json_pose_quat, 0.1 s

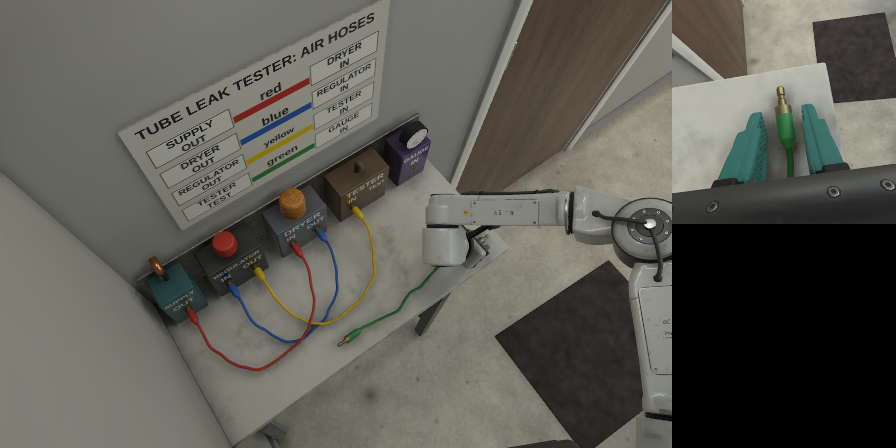R 822 -192 18, 1 -65 -76, -100 -1 0, 34. Camera 626 328 1041, 37 -25 -90, -58 -82 -1
{"arm": {"position": [0.822, -0.192, 0.018], "rotation": [0.242, 0.668, -0.659, 0.246], "gripper": 0.034}}

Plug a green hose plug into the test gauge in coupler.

{"arm": {"position": [0.821, -0.193, 0.018], "rotation": [0.241, 0.669, -0.659, 0.246], "gripper": 0.000}}
